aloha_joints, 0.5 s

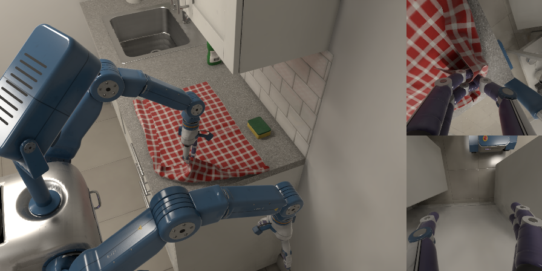R joints 131 0 65 0 -64 -90, 659 -225 1014, 0 0 -100, 0 100 0, 126, tips 0 -75 146, 12 74 147, -12 74 147. L joints 144 2 93 7 -59 47, 537 206 1003, -15 -13 -98, -60 -77 20, 0, tips 0 7 146, 12 -6 148, -12 2 144. Torso joints 717. Camera 253 -686 2095, 25 65 -72, 93 -38 -2
[2.509, 0.037, 1.625, 0.120, -1.026, 0.817, 0.00, 0.000, 0.007, 0.146, 0.012, -0.006, 0.148, -0.012, 0.002, 0.144, 2.279, 0.000, 1.137, 0.000, -1.126, -1.570, 1.00, 0.000, -0.075, 0.146, 0.012, 0.074, 0.147, -0.012, 0.074, 0.147, 0.717]

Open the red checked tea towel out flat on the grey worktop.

[2.509, 0.037, 1.624, 0.120, -1.026, 0.817, 0.00, 0.000, -0.011, 0.136, 0.012, 0.012, 0.140, -0.012, 0.008, 0.141, 2.278, -0.001, 1.135, 0.001, -1.126, -1.570, 1.00, 0.000, -0.075, 0.146, 0.012, 0.074, 0.147, -0.012, 0.074, 0.147, 0.717]
